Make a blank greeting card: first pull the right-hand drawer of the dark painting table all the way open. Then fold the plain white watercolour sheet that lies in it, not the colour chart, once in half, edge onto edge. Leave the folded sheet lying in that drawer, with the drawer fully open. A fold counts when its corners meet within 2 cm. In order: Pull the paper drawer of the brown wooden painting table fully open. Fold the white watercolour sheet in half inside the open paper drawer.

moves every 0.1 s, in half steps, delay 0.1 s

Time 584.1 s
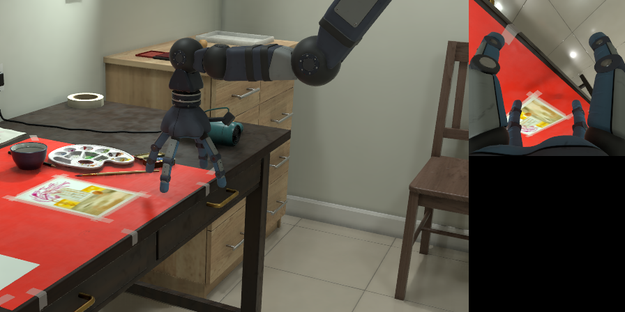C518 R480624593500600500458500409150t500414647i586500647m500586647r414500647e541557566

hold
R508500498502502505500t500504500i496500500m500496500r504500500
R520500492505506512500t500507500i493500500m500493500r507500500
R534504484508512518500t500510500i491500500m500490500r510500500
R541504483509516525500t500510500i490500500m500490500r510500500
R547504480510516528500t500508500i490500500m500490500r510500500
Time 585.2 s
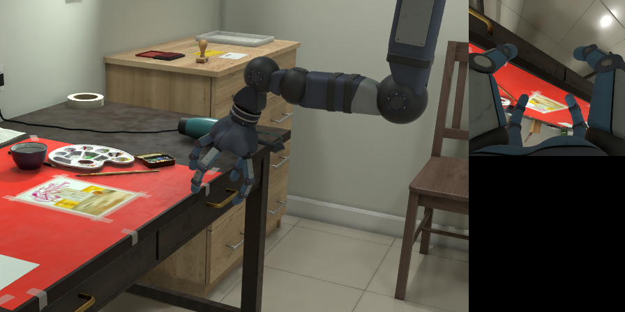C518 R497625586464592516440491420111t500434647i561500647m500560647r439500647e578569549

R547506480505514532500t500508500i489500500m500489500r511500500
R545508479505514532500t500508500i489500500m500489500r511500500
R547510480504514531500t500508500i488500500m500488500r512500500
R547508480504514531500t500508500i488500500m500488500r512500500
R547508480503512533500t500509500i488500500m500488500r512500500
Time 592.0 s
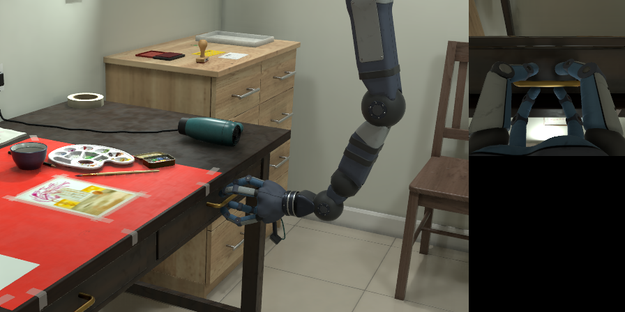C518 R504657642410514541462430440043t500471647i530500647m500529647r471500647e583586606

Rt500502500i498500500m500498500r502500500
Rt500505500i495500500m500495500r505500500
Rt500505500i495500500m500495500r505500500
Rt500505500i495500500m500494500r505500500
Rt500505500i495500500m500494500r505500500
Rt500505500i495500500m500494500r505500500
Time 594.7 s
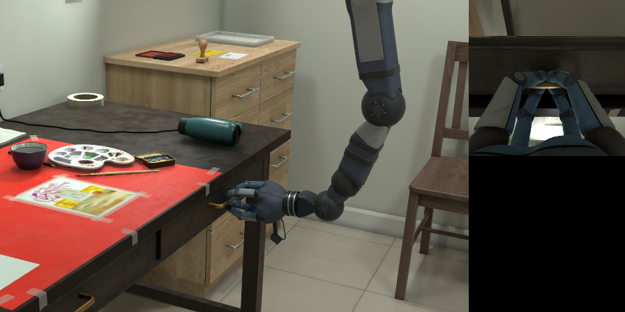C518 R505657641410514541462430440002t500491645i506500646m500508645r492500645e584586605

R557500474t500524483r532500473
R575500465498500495500m500470475
R584500461496500491500r530501475
R593500457494500490500
R597498454495500488500
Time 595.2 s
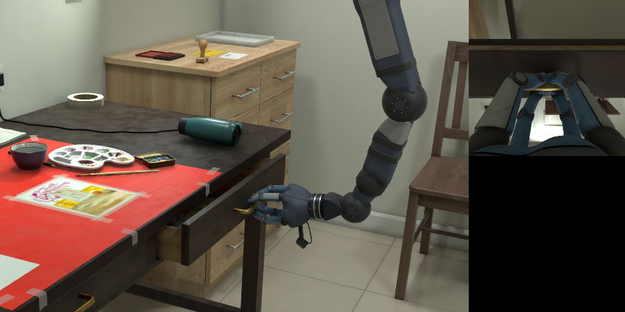C518 R523657633411520541458430442000t500493644i505501645m500507644r493499644e597580600

R600498454495500488500
R600498454495500488500
R600498454495500488500
R599498455495500488500
R596498456495500488500
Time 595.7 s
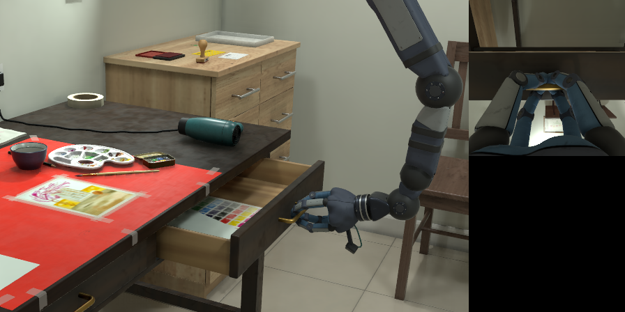C518 R549657621414532539450433445000t500493644i505501645m501507644r493499644e611571594

R591496458496500491500
R583496463496500491500
R575498465496500491500
R563496470
R554496475499500497500
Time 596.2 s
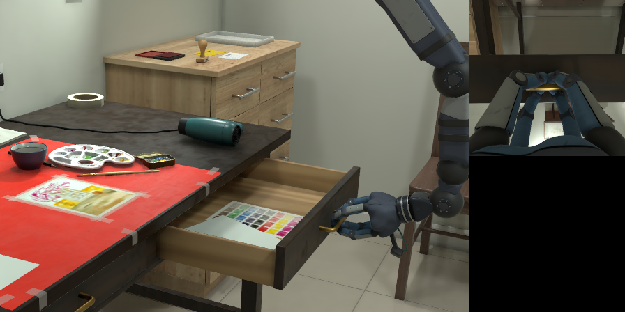C518 R569657612417540538445435448000t500492644i505501645m501507644r493499644e616566591

R542496481
R533496486501500498500
R523496492
R517498493
hold
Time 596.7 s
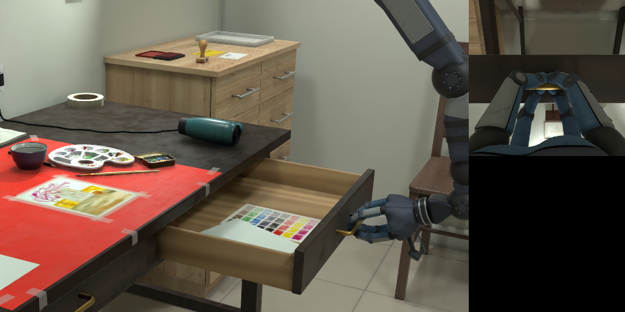C518 R575657609417540538445435448000t500492644i505501645m501507644r493499644e615566592

hold
Rt500516490i476499481m499478484r523501484
Rt500503498i495499496m500494497r506501497
Rt500495501i507499501m500506502r494501502
Rt500491501i510499501m500509502r491500502
Rt500490501i512500501m500511501r488500501
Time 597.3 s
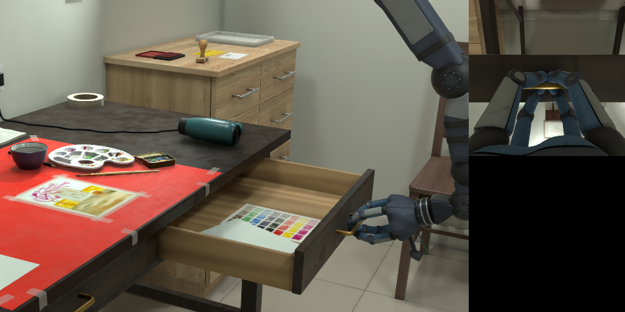C518 R576657609417540538444435448010t500487645i511500646m500513646r487501646e615566592

Rt500488501i514500500m500514500r486499500
Rt500490501i512500501m500515500r485499500
Rm500510500r491499500
Rm500502500r498500500
Rm500498501
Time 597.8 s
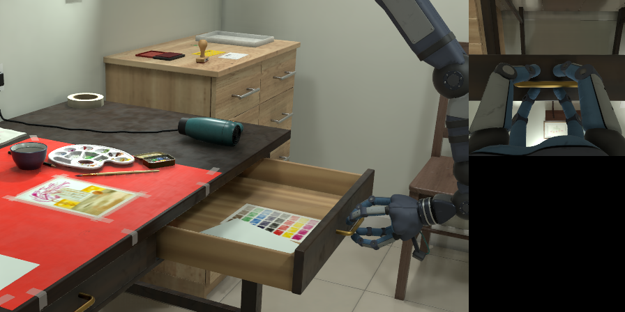C518 R577657609417541538444436448038t500474647i526500647m500528646r473500646e615566592

R500498500t500498500i502500500m500499501r500500501
R509494496
R521490491r499500500
R531486485t500497500i504500500m500503500r497500500
R536482483i503500500
R524488488r498500500
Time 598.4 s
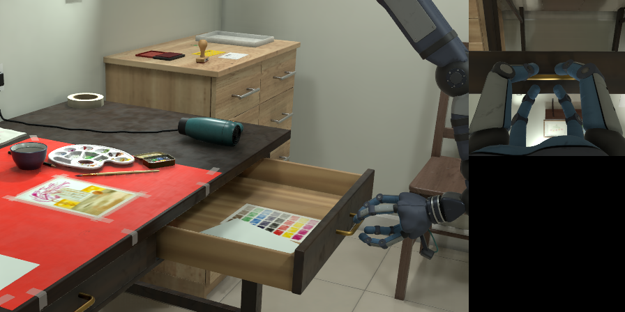C518 R582654606417541538444436448042t500471647i529500647m500529647r471500647e616565591

R508496498
hold
hold
hold
R500492500e501492498
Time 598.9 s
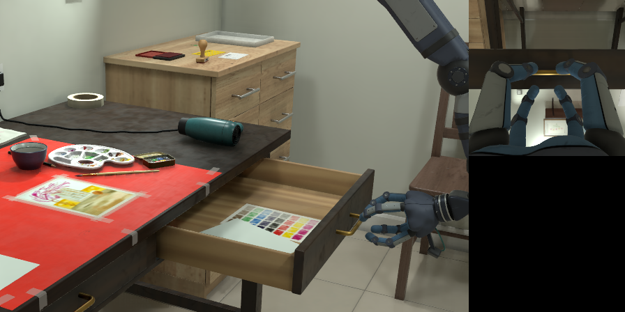C518 R584653605417541538444436448045t500470647i530500647m500530647r470500647e617564591

R500480500e501480498
R501468498e501466498
R500456500e507452495
R500448500e513444493
R500454500e505452498
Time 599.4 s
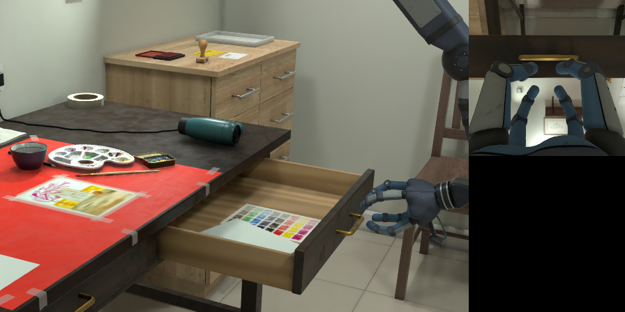C518 R584645605417541538444436448045t500470647i530500647m500530647r470500647e618557590

R500458500e500458500
R497460501e500460500
R500460500e500460500
R500458500e500460500
R500458500e500458500
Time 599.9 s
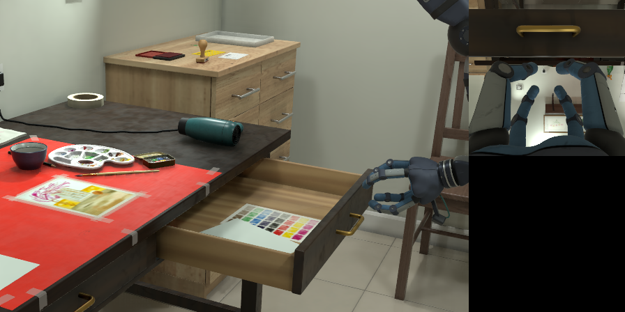C518 R584632605417541538444436448045t500470647i530500647m500530647r470500647e620542590

R500460500e497462501
R500460500e497462501
R500462500e496464503
R500470500e487474507
R500482500e487488507
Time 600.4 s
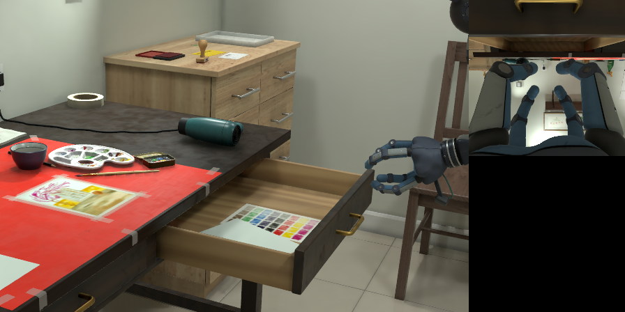C518 R584622605417541538444436448045t500470647i530500647m500530647r470500647e619533590

hold
R500500500
hold
hold
hold
B506502500
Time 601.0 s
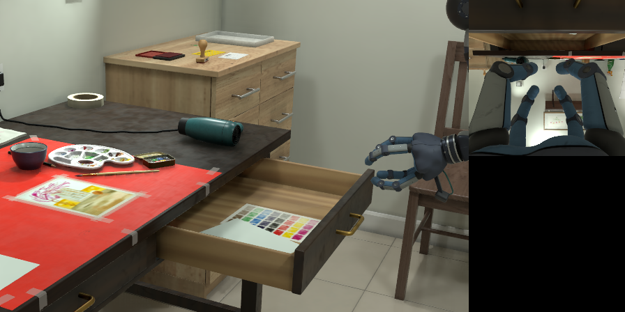C518 R584620605417541538444436448045t500470647i530500647m500530647r470500647e617531591

B514504500
B518505500
B512503500
hold
hold
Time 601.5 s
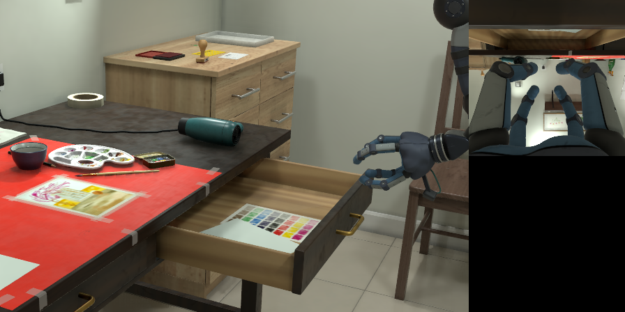C518 R577620606417540538445435447045t500470647i530500647m500530647r470500647e611531592

hold
hold
hold
R484500512494496494500t500498500i502500500m500502500r498500500
R464500526486494488500t500495500i506500500m500506500r494500500
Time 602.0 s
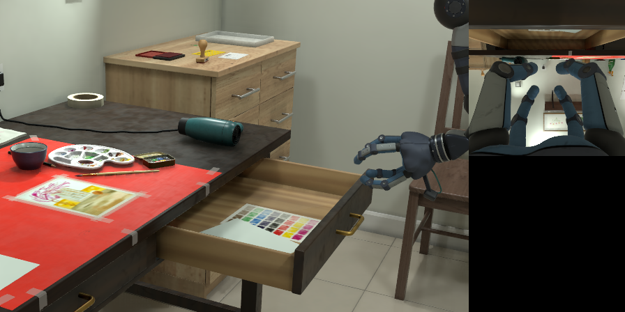C518 R576621607417543536444435448046t500469647i530500647m500530647r469500647e614529592

R450498539480492482500t500491500i509500500m500509500r491500500
R438496544477492479500t500490500i511500500m500511500r489500500
R433496546477494474500t500489500i512500500m500512500r489500500
R430498542478498473500t500489500i512500500m500512500r488500500
R429502539478500473500t500489500i512500500m500512500r488500500
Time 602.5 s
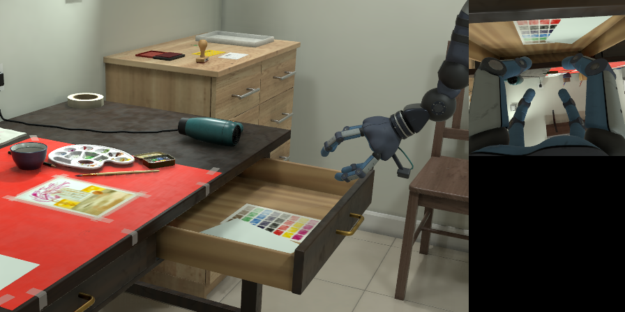C518 R562621617425563522435438457072t500456647i544500647m500544647r457500647e625518597

R430504533479502471500t500489500i512500500m500512500r488500500
R431506527482506470500t500489500i512500500m500512500r488500500
R434510517482508470500t500489500i512500500m500512500r488500500
R438516510484508471500t500489499i511500499m500511499r488500499
R441520505485508469500t500489499i511500499m500511499r489500499
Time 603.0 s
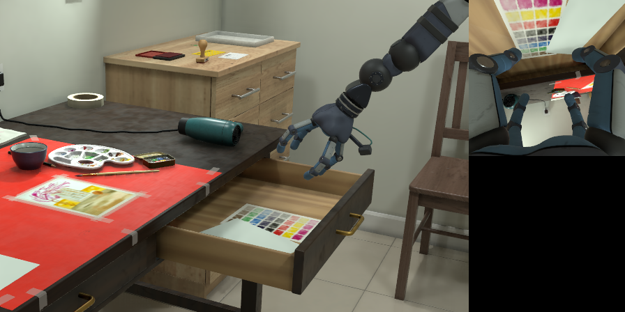C518 R543623624446583511418451471107t500438647i561500647m500561647r439500647e625522611

R446524494486508467500t500488500i511500500m500511500r489500500
R453526491489510469500t500489500i512500500m500512500r488500500
R466526487492510473500t500490500i512500500m500512500r488500500
R477526488493508478500t500489500i511500500m500511500r489500500e445540539
R482524488496506482500i509500500m500508500r492500500e449534545
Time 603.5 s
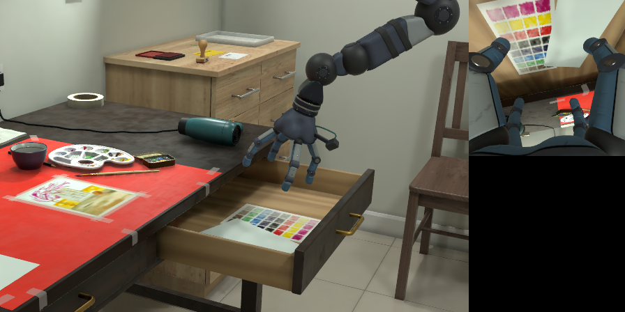C518 R531631622472596505405473484147t500419647i582500647m500582647r418500647e607540624

R479530484498506478500
R477544474497510471500i501500500
R476558476501512469500
R483566473506512467500
R487566477509510471500
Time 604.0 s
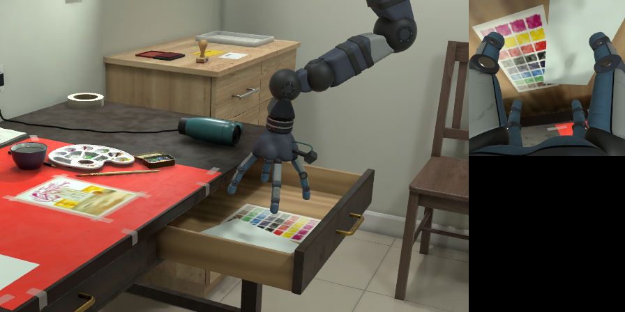C518 R526643616495600506400495492150t500414647i586500647m500586647r414500647e590549627

R492558482508508477500
R498540490506504485500
R500516496504502493500
hold
hold
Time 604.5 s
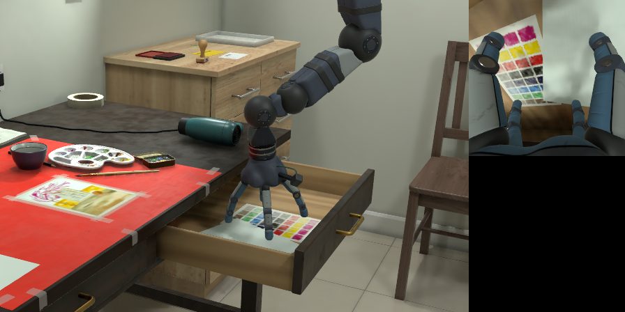C518 R525654613511599512401511498150t500414647i586500647m500586647r414500647e571555624

hold
R500518504
R500536509500504500500
R499536506
R499528502
R501516498
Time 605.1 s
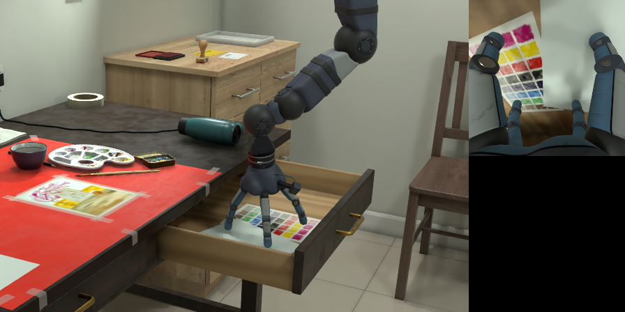C518 R525660615511599512401511500150t500414647i586500647m500585647r414500647e568556621

R504510500
Rm502502499
Ri501501500
R501508498502498496500
R499506488504492497500
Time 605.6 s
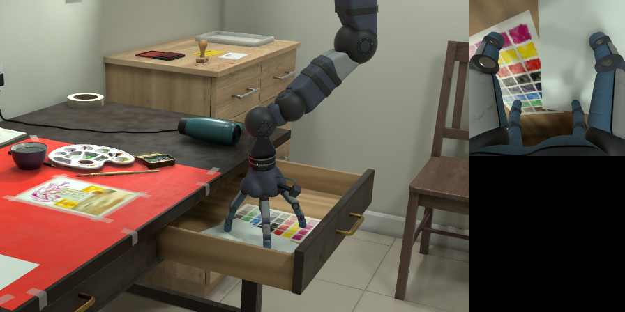C518 R525661615509599510400509499150t500414647i586500647m499585646r414500647e569556621

R497502476505484496500
R495502463505478496500
R492502460504474497500i501500500
R491504457504472497500
R491504457503474499500m501500501
